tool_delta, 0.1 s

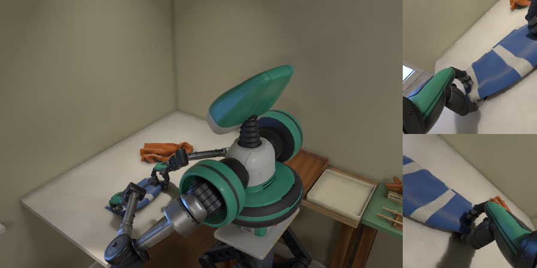R -193 1055 1314, -8 100 5, -79 -9 60, 42, tips 15 19 124, 23 75 125, 6 76 125, -10 40 66, -21 39 59. L -330 1055 1122, -6 100 6, 75 9 -66, 43, tips 15 -17 124, 23 -76 126, 7 -76 125, -10 -40 66, -21 -39 60. Base. Camera 1072, 0 51 86, 100 0 0

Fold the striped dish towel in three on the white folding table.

R500499503500500500507t501493500i500500500m500500500r500500499l501500500 L500500502500500500507t500506500i500500500m500500500r500500500l500500500 B500500500
